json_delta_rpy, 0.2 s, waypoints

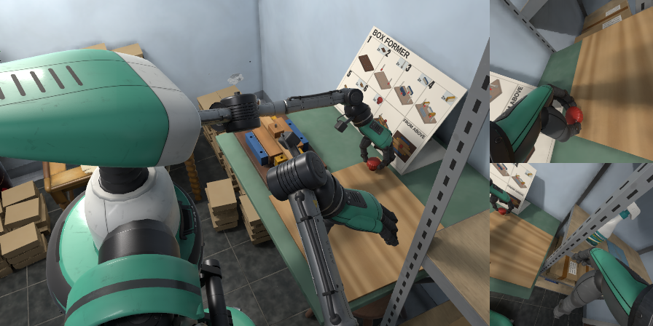R 380 -104 1140, 0 0 -100, 100 0 0, 96, tips 15 -12 123, 21 106 124, 4 106 125, -13 107 122, -28 104 102. L 654 313 841, -1 0 -100, -72 70 0, 30, tips 15 -25 124, 24 -70 125, 6 -71 125, -10 -40 60, -21 -40 54. Base. Camera 165 -477 1743, 9 70 -71, 98 -20 -8

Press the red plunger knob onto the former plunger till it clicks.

{"right": {"position": {"x": 0.0, "y": 0.1, "z": 0.0}, "index": {"index_x": 0.0, "index_y": -0.1, "index_z": 0.0}, "ring": {"ring_x": 0.0, "ring_y": -0.1, "ring_z": 0.0}}, "left": {"position": {"x": -0.7, "y": 0.5, "z": 4.6}, "grip": 0.16, "thumb": {"thumb_x": 2.0, "thumb_y": -25.0, "thumb_z": -9.0}, "index": {"index_x": -2.0, "index_y": 13.0, "index_z": -4.0}, "middle": {"middle_x": 0.0, "middle_y": 13.0, "middle_z": -5.0}, "ring": {"ring_x": 0.0, "ring_y": -1.0, "ring_z": -3.0}, "little": {"little_x": 0.0, "little_y": -1.0, "little_z": -2.0}}, "base": {"forward": 0.0, "left": 0.1, "turn_left": 0.0}}
